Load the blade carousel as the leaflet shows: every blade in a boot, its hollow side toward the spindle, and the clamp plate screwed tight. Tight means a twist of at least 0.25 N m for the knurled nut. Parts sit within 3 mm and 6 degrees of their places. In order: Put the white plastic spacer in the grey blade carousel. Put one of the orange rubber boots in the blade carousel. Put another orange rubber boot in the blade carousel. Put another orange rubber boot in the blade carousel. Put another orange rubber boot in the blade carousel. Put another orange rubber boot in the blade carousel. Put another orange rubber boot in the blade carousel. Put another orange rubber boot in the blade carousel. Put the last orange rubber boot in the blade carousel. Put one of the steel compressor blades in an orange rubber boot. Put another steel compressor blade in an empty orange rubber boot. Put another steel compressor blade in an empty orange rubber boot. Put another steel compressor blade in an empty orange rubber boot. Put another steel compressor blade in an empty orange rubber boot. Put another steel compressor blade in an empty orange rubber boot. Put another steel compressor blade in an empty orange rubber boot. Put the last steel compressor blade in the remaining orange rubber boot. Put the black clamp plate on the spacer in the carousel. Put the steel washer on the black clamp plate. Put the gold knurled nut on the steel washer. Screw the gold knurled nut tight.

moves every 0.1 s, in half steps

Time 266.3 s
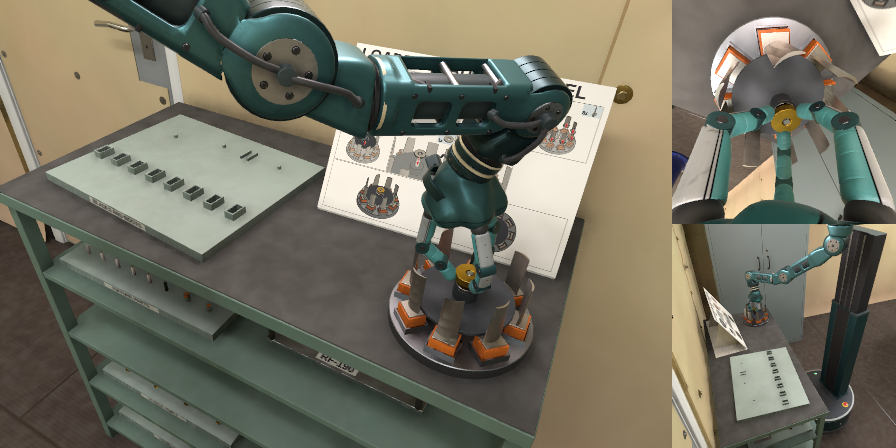C536 R547611370522597492593477471030t500479651i522513653m480511652e488537354

R506502508501610496500t501511496i478486487m521494490
R506502505501610496500t501511496m521494490
R507502504501610496500t501511496m521494490
R509502502501612496500t501511496m521494490
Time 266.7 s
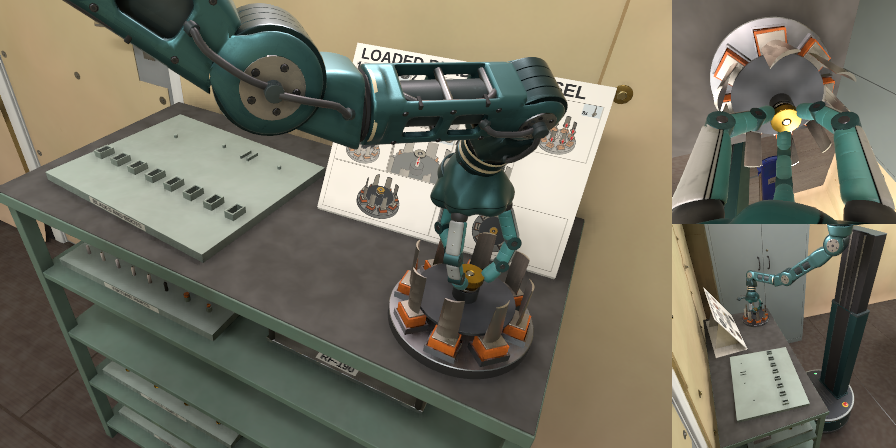C536 R547611371507597477533476409030t500479651i522513653m480512652e486540353

R508502499500612497500t501511496m521494490
R507502498500610497500t501510496m521494490
R507502495499610499500t501510497m521494490
R505502494499610499500t501510497m521495490
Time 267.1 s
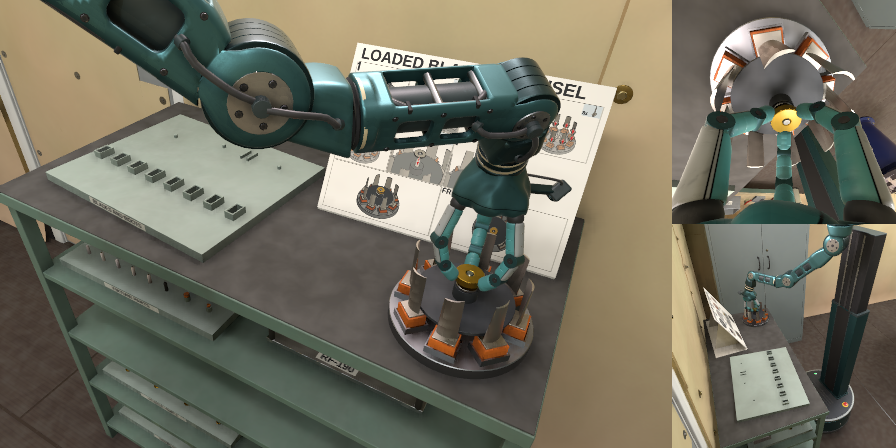C536 R548611372488597480455476414030t500479651i522513653m480511652e483543352

R502502494499604499500t501510497i477487487m521495490
R501502493497586497500t501510496m521495490
R500504494497560500500t501510496m521495490
R498504496497530500500t501510496m521495490
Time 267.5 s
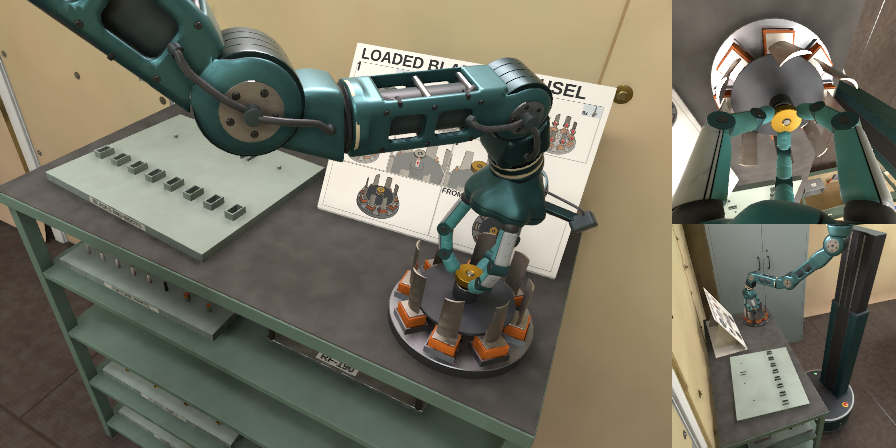C536 R548611371480597489416477451030t500479651i522513653m480511652e481544352

Rt501510497m521495490
Rt501509497m521495490
R497502497497500503500t501509497i476487486m521495490
Rt501509497i476487486m521496490
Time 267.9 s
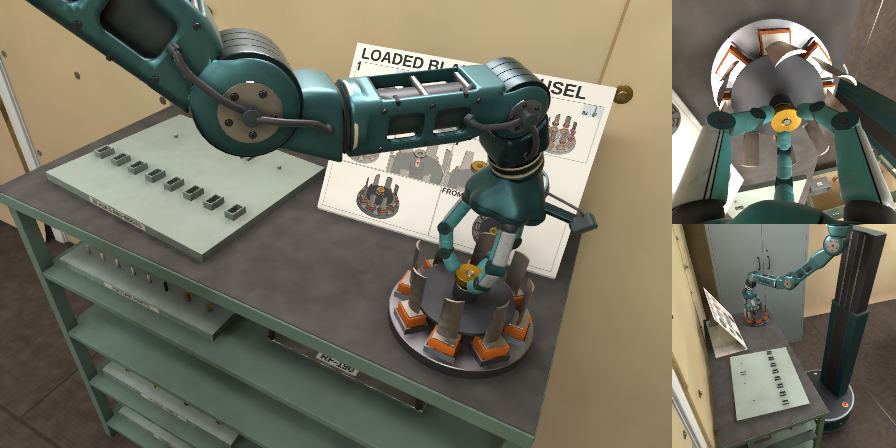C536 R548611371480597489415477453030t500479651i522513653m480511652e481545352

Rt501509497i476487486m521496490
R497504495t501506498i484491492m514496494
R496504496t500501500i496498499m504499499
Rt500499500i501500500m499500500
R497504497497498503500t500498500i501501500m499501500
R497504497497490503500t500498500i501501500m498501500
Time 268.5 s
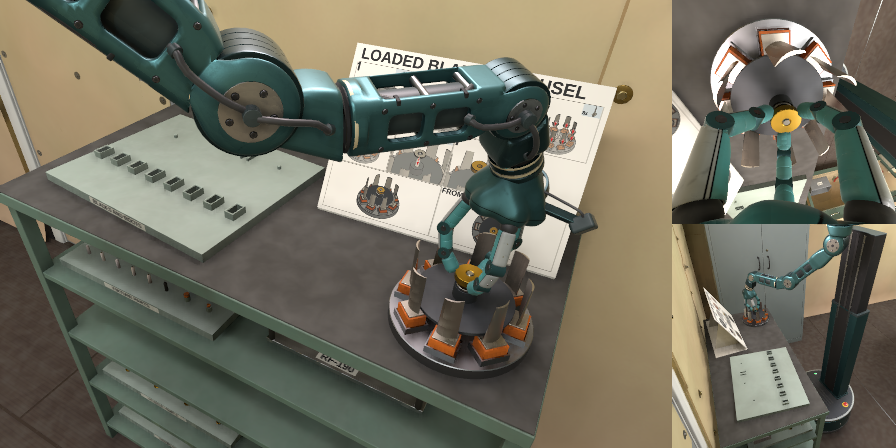C536 R548611371480597489415477453034t500477652i524514654m478512653e481544352

R496502499499468501500t500498500i502501500m498501500
R496500499499442501500t500494500i505503499m495503499
R494500500499416501500t500492500i504502499m494503499
R496500502500398500500t500492500m496502499
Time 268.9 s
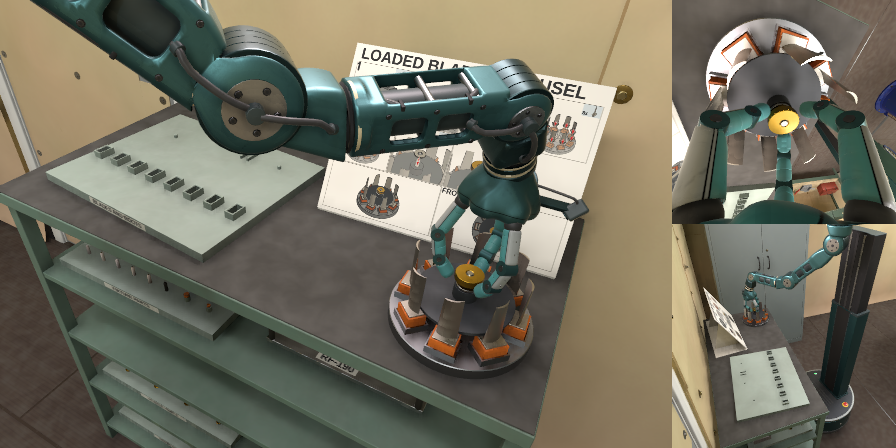C536 R547611371485597480440475424043t500471652i527516653m474515652e482544352

R496500502501392501500t500497501m498501501
R497498500501390501500t500500501m500500501
R497498500500390500500
R499498499500390500500t500501500i499500500
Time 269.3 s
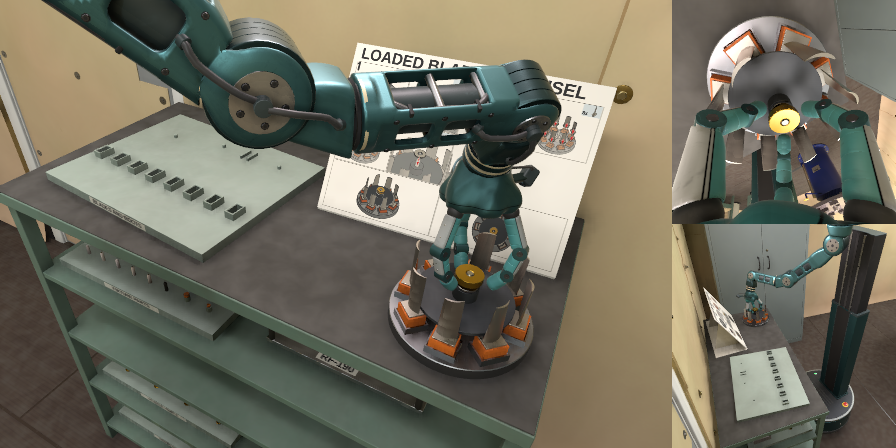C536 R547611371504597476514475404047t500468653i528516653m472516653e484542352

R497500497500390500500
R498500496500390500500
R499500499499390501500
R499500499499390501500
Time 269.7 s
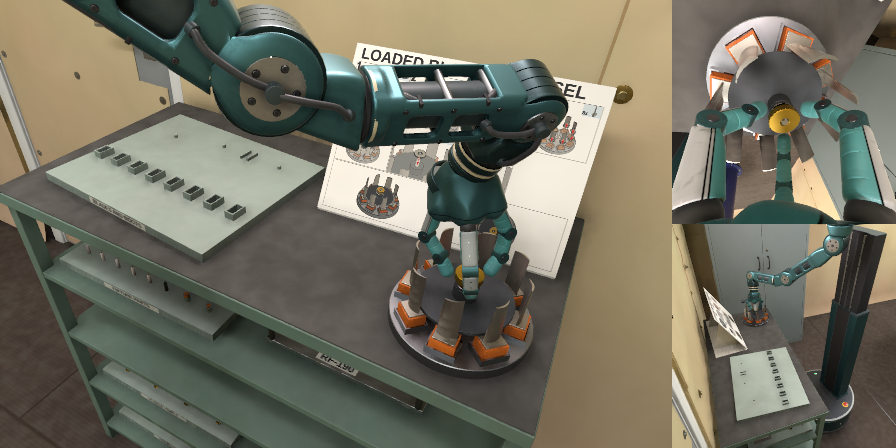C536 R547611370521597486580475446046t500468653i527516653m473516653e486539353

R499500499499390501500
R499498499499390501500
R499498499499390501500
R500500500500390500500
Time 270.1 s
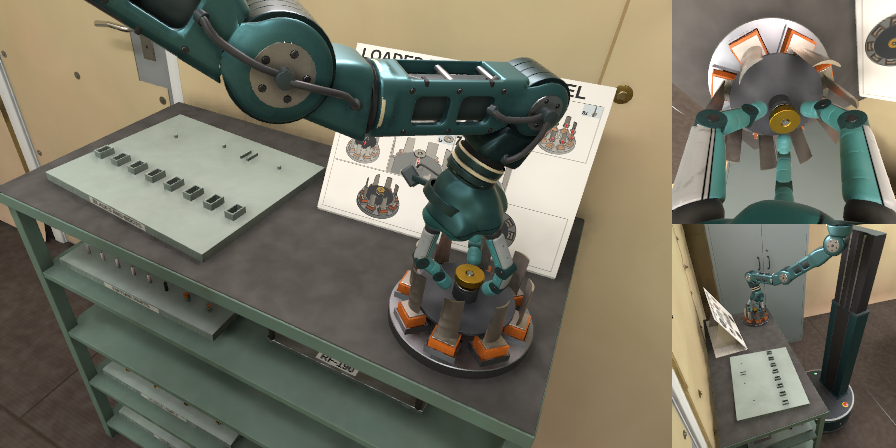C536 R547611370524597505594475522046t500468653i527516653m473516653e487537354

R503500500500390500500
R501500499499390501500
R501500499499390501500
R503502500500390500500
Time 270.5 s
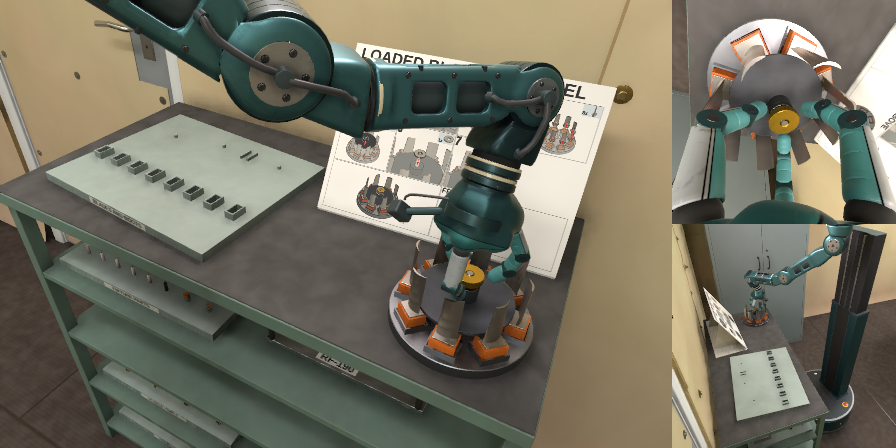C536 R547611370512597521548476584046t500468653i527516653m473516653e487538355

R503500500499392499500
R503500500499392499500
R501500501500390500500
R501500501500390500500
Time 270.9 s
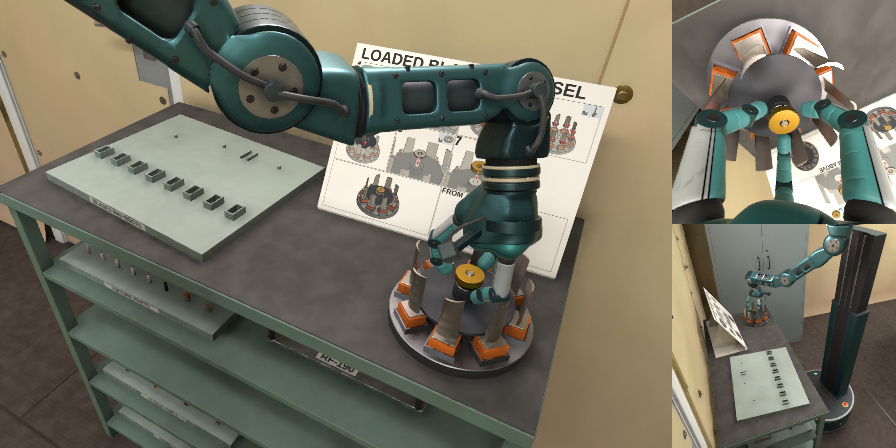C536 R548611370495597524481476595046t500468653i527516653m473516653e484541355

R503500503500390500500
R503500503500390500500
R501500501501390499500
R501500501501398499500
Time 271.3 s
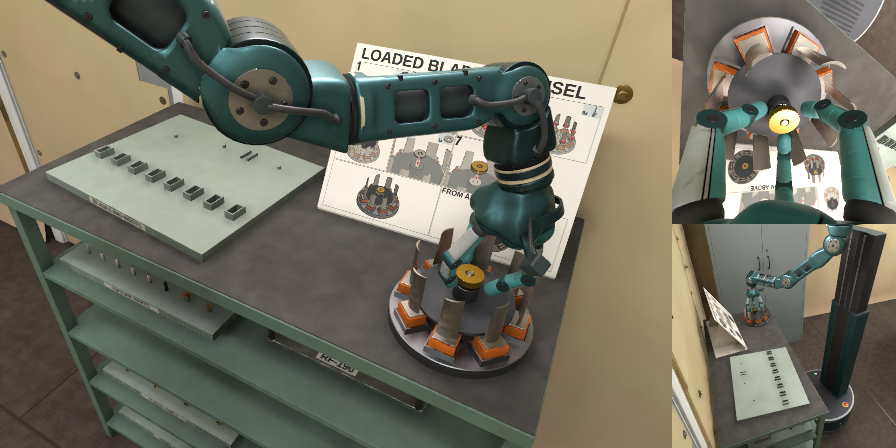C536 R548611371478597511413475542046t500468653i527516653m473516653e482543354

R501500501500416497500
R499500501499438499500
R497500500500468500500
hold
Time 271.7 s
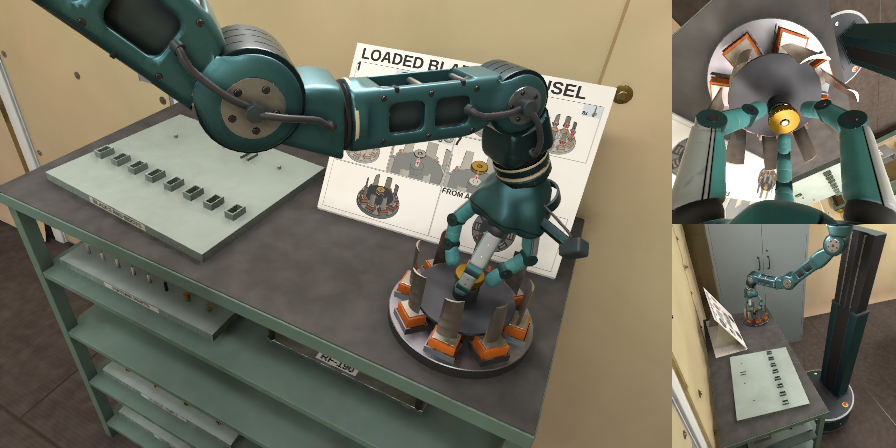C536 R548611371476597499403476498046t500468653i527516653m473516653e481544353

hold
Rt500501500i499499500m502499500
Rt500505500i495497500m505497500
R500500500
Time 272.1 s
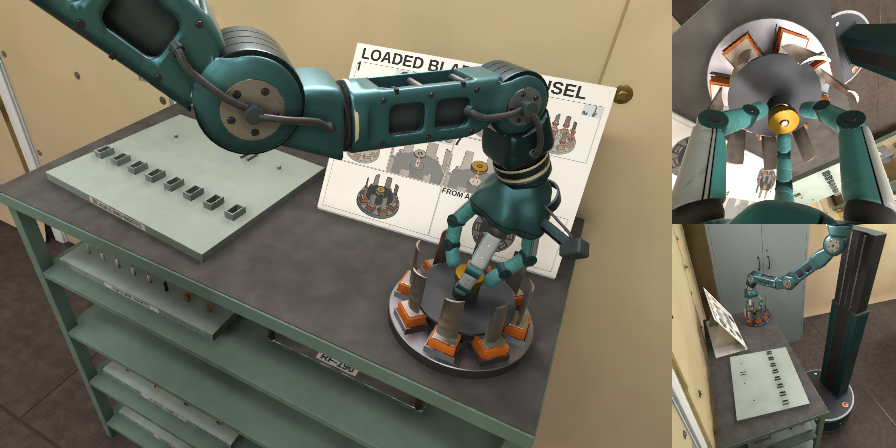C536 R548611371476597499403476498041t500471653i525514653m475514653e481544353

Rt500505500i495497500m505497500
Rt500505500i495497500m505497500
Rt500505500i499500500m505497500
Rt500501499i498499499m502499499
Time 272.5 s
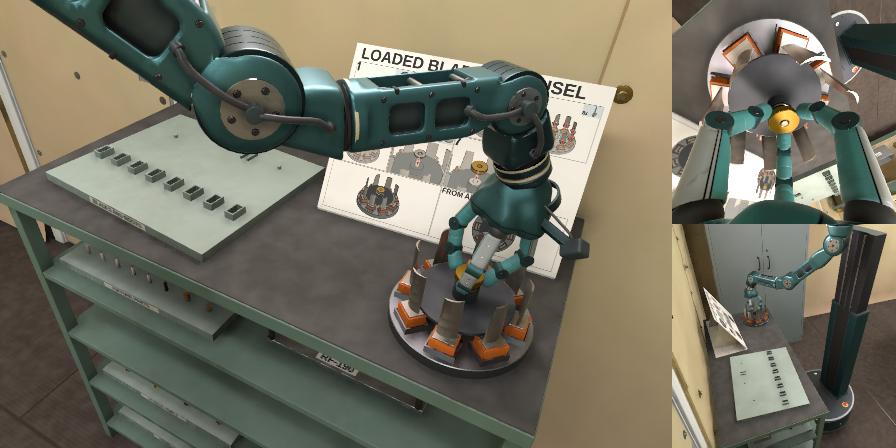C536 R548611371476597499403476498034t500475653i523513653m479512654e481544353

R500500500500518500500t500507497i490494495m509495495
R499500499500542500500t500511495i484491492m515491492
R499500499500570500500i485491493
R499500499500594500500i487492494m513492494
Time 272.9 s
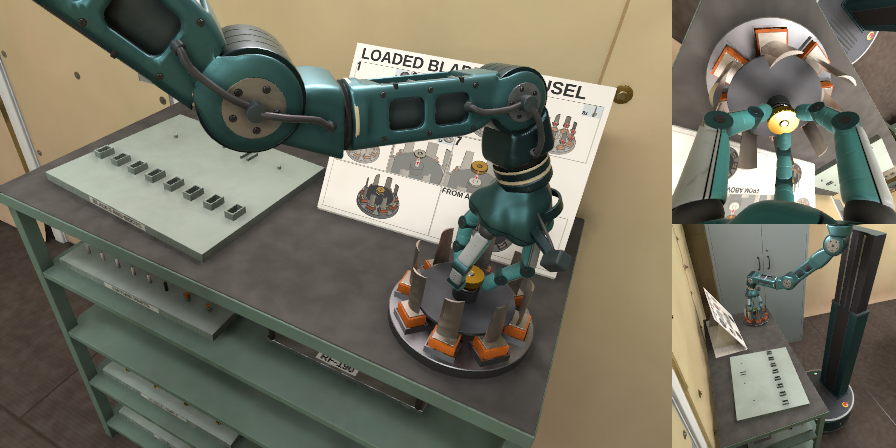C536 R548611371477597509409476535031t500475652i521512652m480512652e481544354

R498500496500608500500t500511495
R497500497500610500500t500513495i485491493m515491492
R497498497500610500500t500514494i483490492m518490491
R496498499499610501500t500515494i482489491m519489490
